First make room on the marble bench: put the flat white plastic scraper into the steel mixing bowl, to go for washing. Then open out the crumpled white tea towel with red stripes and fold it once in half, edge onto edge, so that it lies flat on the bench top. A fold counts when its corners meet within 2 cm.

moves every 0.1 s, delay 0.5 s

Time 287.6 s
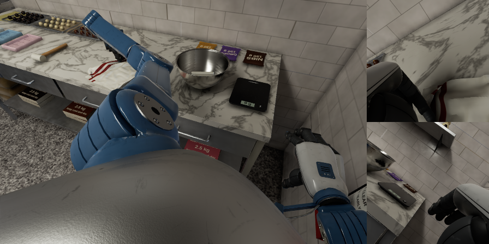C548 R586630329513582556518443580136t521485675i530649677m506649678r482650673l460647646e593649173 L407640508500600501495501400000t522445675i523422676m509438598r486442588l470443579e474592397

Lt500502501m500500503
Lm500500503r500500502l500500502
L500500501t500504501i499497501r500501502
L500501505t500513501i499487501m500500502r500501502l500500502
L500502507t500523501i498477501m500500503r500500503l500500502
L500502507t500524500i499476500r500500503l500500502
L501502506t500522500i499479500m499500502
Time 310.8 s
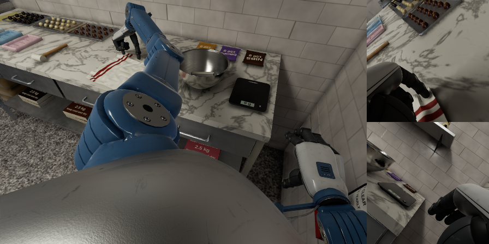C548 R585630329513582556518443580136t521485675i530649677m506649678r482650673l460647646e593650174 L420639520504600498588495452071t519494677i529366678m509438599r486442588l469443579e483583401

L513478497500493501500
L521479495501490503500e516493500
L523486495502490503500
L518491497501492503500
L509495498
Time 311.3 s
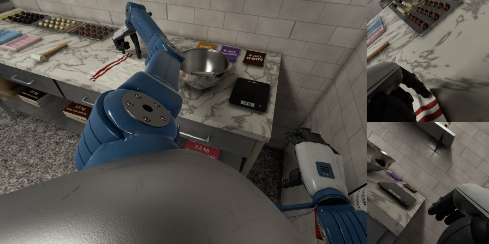C548 R585630329513582556518443580136t521485675i530649677m506649678r482650673l460647646e593649174 L421638520504600498588495453071t519494677i529365678m509438599r486442588l469443579e484583401

L502498499500499500500
hold
L500498498
hold
hold
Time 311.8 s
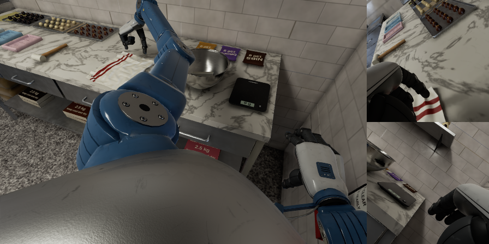C548 R585630329513582556518443580136t521485675i530649677m506649678r482650673l460647646e592649173 L430630519499600501594501467071t519494677i529365678m509438599r486442588l469443579e492582400

L500498497
L500498497
hold
L500498498
hold
